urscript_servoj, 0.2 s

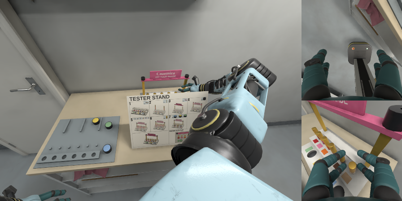R joints 34 96 -99 61 48 48 143, 347 -710 123, 85 1 -53, 0 -100 -2, 26, tips 19 -22 131, 19 20 131, -19 21 131, -19 -21 131. L joints 49 47 -67 119 -118 96 -24, 383 149 119, 0 0 -100, 0 -100 0, 112, tips 19 66 131, 19 -66 131, -19 -66 131, -19 66 131. Torso joints 813. Base. Head -50 45. Camera 104 -65 667, 45 -55 -70, -77 -64 0
servoj([0.5895, 1.6835, -1.7288, 1.0627, 0.8323, 0.8400, 2.4928]) # right
rq_move(197) # right
set_thumb([0.019, -0.022, 0.131]) # right
set_index([0.019, 0.020, 0.131]) # right
set_middle([-0.019, 0.021, 0.131]) # right
set_ring([-0.019, -0.021, 0.131]) # right
servoj([0.8532, 0.8129, -1.1668, 2.0824, -2.0552, 1.6672, -0.4252]) # left
rq_move(0) # left
set_thumb([0.019, 0.066, 0.131]) # left
set_index([0.019, -0.066, 0.131]) # left
set_middle([-0.019, -0.066, 0.131]) # left
set_ring([-0.019, 0.066, 0.131]) # left
set_torso([0.813])
set_base([0.000, 0.000, 0.0000])
set_head([-0.8796, 0.7778])

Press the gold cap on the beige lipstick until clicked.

rq_move(183) # right
set_thumb([0.019, -0.023, 0.131]) # right
set_index([0.019, 0.024, 0.131]) # right
set_middle([-0.019, 0.025, 0.132]) # right
set_ring([-0.019, -0.024, 0.131]) # right
set_base([0.000, 0.000, -0.0003])
